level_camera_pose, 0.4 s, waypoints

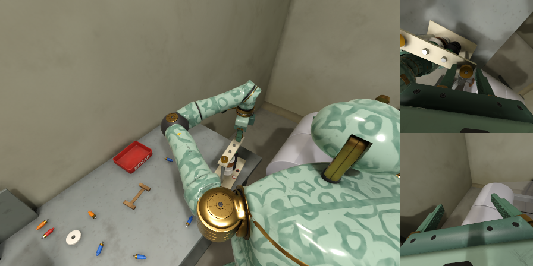R 583 586 701, 11 34 93, 99 -2 -10, 110. L 174 612 627, -1 100 -1, 31 1 95, 43. Base. Camera 1594, 0 69 72, 100 -1 0
R646647425511534593599498490110 L544653407499600499531501595043 B500500500

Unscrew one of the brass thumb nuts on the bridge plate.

R646647425511534593599497490110 L544653407499600499595501531043
